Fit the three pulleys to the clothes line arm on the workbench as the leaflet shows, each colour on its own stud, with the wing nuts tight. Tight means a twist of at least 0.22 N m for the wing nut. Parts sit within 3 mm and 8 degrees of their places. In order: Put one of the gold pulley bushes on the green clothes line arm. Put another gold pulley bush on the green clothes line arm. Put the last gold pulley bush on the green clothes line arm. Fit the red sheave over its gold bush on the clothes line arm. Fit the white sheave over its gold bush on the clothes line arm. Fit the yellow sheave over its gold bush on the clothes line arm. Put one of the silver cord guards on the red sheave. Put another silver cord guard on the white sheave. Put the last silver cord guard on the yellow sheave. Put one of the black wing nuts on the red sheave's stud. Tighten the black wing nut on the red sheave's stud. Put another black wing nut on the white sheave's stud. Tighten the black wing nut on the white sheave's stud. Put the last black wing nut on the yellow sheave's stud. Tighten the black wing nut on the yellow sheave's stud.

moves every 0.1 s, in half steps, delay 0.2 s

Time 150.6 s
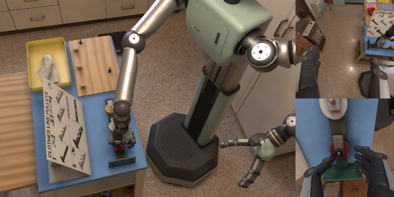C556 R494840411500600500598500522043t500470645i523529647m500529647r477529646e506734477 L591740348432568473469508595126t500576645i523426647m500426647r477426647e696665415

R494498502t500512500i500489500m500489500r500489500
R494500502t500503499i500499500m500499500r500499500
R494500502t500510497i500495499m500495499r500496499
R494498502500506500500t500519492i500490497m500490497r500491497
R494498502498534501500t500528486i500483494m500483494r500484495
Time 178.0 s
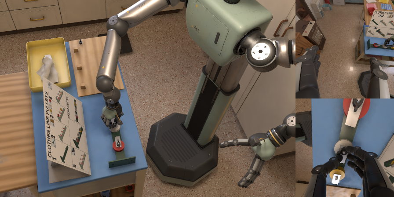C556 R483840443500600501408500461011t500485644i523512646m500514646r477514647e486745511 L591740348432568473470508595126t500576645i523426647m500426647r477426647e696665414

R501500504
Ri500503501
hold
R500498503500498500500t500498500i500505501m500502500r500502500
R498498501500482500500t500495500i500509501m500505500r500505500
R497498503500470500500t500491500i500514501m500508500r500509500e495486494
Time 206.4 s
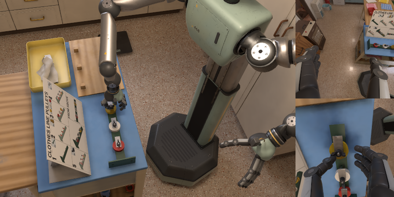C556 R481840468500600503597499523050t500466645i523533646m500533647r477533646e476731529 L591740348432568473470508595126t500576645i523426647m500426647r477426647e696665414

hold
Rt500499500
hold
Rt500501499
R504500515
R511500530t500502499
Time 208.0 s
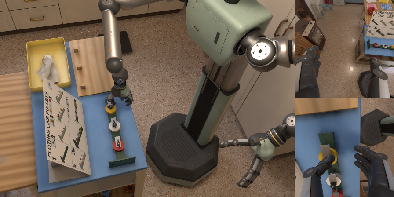C556 R490841472500600503597499523049t500466644i523533646m500533647r477533646e476733533 L591740348432568473470508595126t500576645i523426647m500426647r477426647e695665414

R490468490498496501500
R476472483498492501500t500499501
R464482475497488500500t500497501
R458496467497486500500
R462510472497488500500t500498500
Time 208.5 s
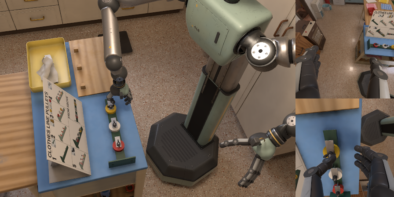C556 R486834468500600502596499529048t500468645i523533646m500533647r477533646e475729532 L591740348432568473469508595126t500576645i523426647m500426647r477426647e696665414

R471520480497490500500
R485526491498494501500
R496524501
R500514503
hold
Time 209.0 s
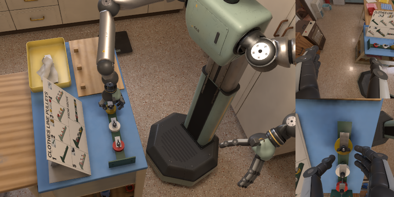C556 R480839463500600501593500536050t500466645i523533646m500533647r477533646e476731527 L591740348432568473469508595126t500576645i523426647m500426647r477426647e696665414

hold
R503500503500504500500t500502500i500499500m500498500r500499500
R501502504500508500500t500505500i500495500m500495500r500495500
R500502503500510500500t500509500i500492500m500491500r500492500
R500500503500510500500t500511500i500489500m500489500r500489500
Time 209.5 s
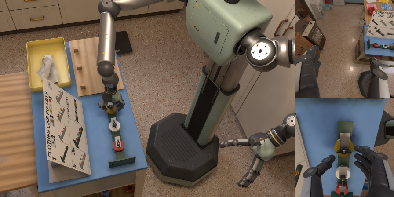C556 R480840463500600501594500534049t500466645i523533646m500532647r477533646e477732527 L591740348432568473470508595126t500576645i523426647m500426647r477426647e695665414

R501500504t500512500i500488500m500488500r500488500
Rt500512500i500488500m500488500r500488500
R498502504t500504499i500498500m500498500r500498500
R498502504500506500500t500513495i500494498m500493498r500494498
R497500503499530498500t500502500i500498500m500498500r500498500e500502500
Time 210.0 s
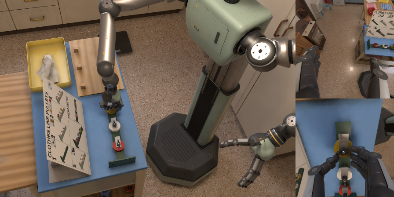C556 R479841464500600501596500529019t500481645i523517647m500517647r477518647e477732527 L591740348432568473470508595126t500576645i523426647m500426647r477426647e696665414

R496498501497554500500t500503500i500498500m500498500r500498500
R494498502498566501500t500510496i500494498m500494498r500494498
R493498503500568500500t500514494i500492497m500492497r500492497
R494500505500570500500t500509496i500494498m500494498r500494498
R493498503500568500500t500504499i500496499r500498500
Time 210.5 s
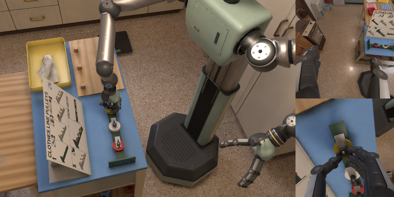C556 R478841464500600501598500482003t500491641i523514645m500511645r477512645e477735529 L591740348432568473469508595126t500576645i523426647m500426647r477426647e696665414

R494498505500568500500t500500501m500500501r500501501
R494498505500568500500t500499501i500497500m500501501r500502501
R495500507500568500500t500497502i500498500m500502501r500502501
R495500507500570500500e502508506
R495500509499572498500i500497500r500500501
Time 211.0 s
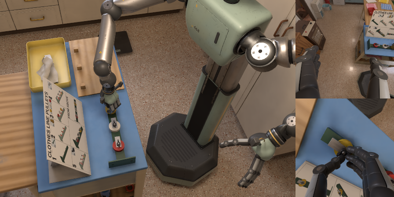C556 R476841464500600501568501427000t500492642i523514646m500510645r477511645e479739531 L591740348432568473469508595126t500576645i523426647m500426647r477426647e695665414

R495500509499570498500i500498500r500500501
R496500511500570500500t500497502
R498500510498566501500
R499500508498542501500t500496502m500500501r500501500
R499500506500516500500i500499500m500501501
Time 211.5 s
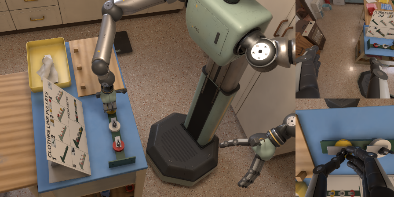C556 R476841466500600501512501401002t500491642i523513647m500511645r477512646e479742534 L591740348432568473469508595126t500576645i523426647m500426647r477426647e696665414

Rt500495502
Ri500500499r500501500
R501500504500500500500t500495502
R500502503500486500500t500492503i500503500m500504501r500504501
R501498502498472501500t500486503i500508501m500509501r500508501
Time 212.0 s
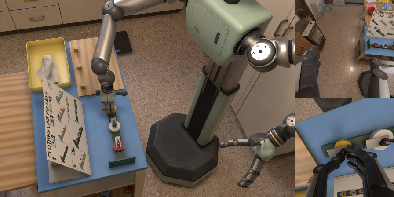C556 R475841466500600501506501400003t500491642i523513647m500511646r477513646e480742534 L591740348432568473469508595126t500576645i523426647m500426647r477426647e696665414

R501480502498478501500t500483502i500511500m500513500r500511500e490474498
R501460502t500483502i500511500r500510500e483454498
R505428503t500487501i500509500r500506500e477434500
R509412508498500501500t500498500i500501500m500499500r500499500e475420507
R513422513490498510500t500498500i500501500m500502500r500501500e481436534
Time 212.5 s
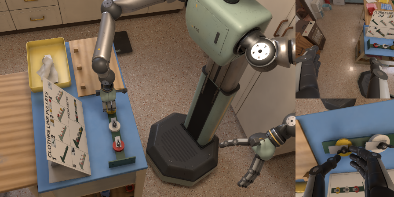C556 R475835466499600501519501402029t500476645i523523646m500523646r477523646e476733534 L590740348432568473470508595126t500576645i523426647m500426647r477426647e695665414

R521444519482500519500t500499500i500501500m500503500r500503500e491470559
R524460524476500524500t500494500i500505500m500507500r500507500e498488568
R526464525473500527500t500499500i500501500m500502500r500502500
R527468527474500529500t500496500i500503500m500503500r500504500
R527470527476500527500t500499500r500501500
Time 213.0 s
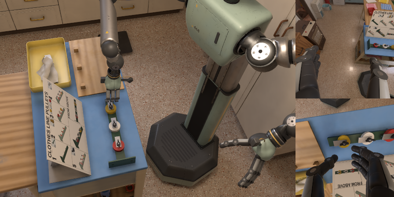C556 R480818469484598486521490403039t500471645i523527647m500527647r477527647e474724549 L591740348432568473470508595126t500576645i523426647m500426647r477426647e696665414

R526470525476500527500t500495500i500505500m500505500r500505500
R524472524476500524500t500499500i500501500m500501500r500501500
R519478518482500519500t500496500i500504500m500504500r500504500
R514486514489500514500t500493500i500506500m500506500r500506500
R506492508t500490500i500510500m500510500r500510500
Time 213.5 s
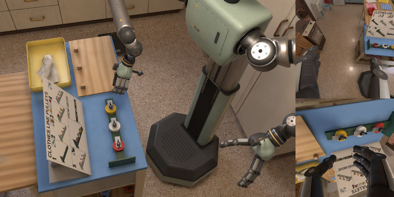C556 R486810475460584465526474407045t500468645i523531647m500531647r477531647e477726564 L591740348432568473470508595126t500576645i523426647m500426647r477426647e695665414

Rt500489500i500511500m500511500r500511500
hold
hold
hold
hold
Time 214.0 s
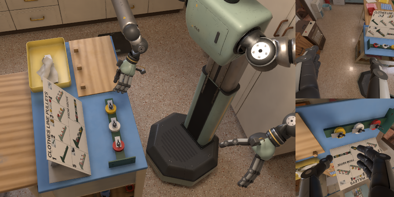C556 R487809476457582463526472408069t500457645i523543647m500543647r477543647e478726566 L591740348432568473470508595126t500576645i523426647m500426647r477426647e695665414

hold
hold
hold
hold
hold
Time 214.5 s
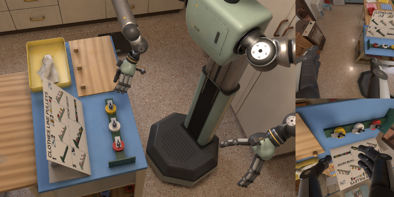C556 R487809476457582463526472408069t500456645i523543647m500543647r477543647e478726566 L591740348432568473470508595126t500576645i523426647m500426647r477426647e695665414

hold
hold
hold
hold
hold
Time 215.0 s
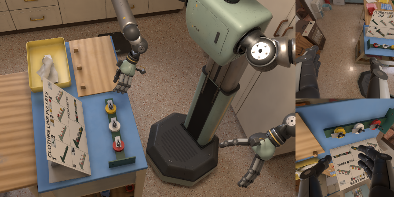C556 R487809476457582463526472408069t500456645i523543647m500543647r477543647e478726566 L591740348432568473470508595126t500576645i523426647m500426647r477426647e695665414

done
